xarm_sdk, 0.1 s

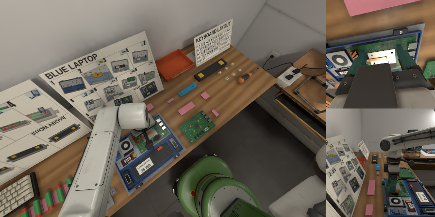R 620 171 37, 0 0 -100, 0 -100 0, 80. Base. Head -35 68. Camera 489 162 568, 31 -22 -93, -57 -82 0
arm.set_servo_cartesian([620.1, 171.3, 37.2, 179.9, 0.0, 0.3])
arm.set_gripper_position(723)
base.move(0.0, 0.0, 0.0)
head.move(-35.0, 67.9)

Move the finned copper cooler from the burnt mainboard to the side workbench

arm.set_servo_cartesian([620.2, 171.4, 37.5, 179.9, 0.0, 0.2])
arm.set_gripper_position(400)
base.move(0.2, 0.0, 0.0)
